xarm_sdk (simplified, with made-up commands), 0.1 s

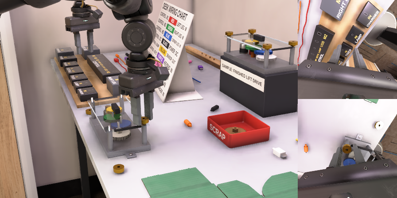R 493 -335 889, 0 0 -100, -85 -53 0, 32. L 433 192 953, 0 0 -100, -94 -33 0, 35. Base. Camera 251 -1207 1272, 27 90 -35, 95 -30 -3
right.set_servo_cartesian([492.8, -334.5, 888.9, -179.9, 0.0, -58.3])
right.set_gripper_position(247)
left.set_servo_cartesian([433.4, 192.0, 953.5, 180.0, -0.1, -70.9])
left.set_gripper_position(271)
base.move(0.0, 0.0, 0.0)

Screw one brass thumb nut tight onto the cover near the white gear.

right.set_servo_cartesian([492.7, -334.7, 888.5, -179.9, 0.0, -58.3])
right.set_gripper_position(216)
left.set_servo_cartesian([433.5, 191.7, 953.5, 180.0, -0.1, -70.9])
base.move(0.1, 0.0, 0.0)
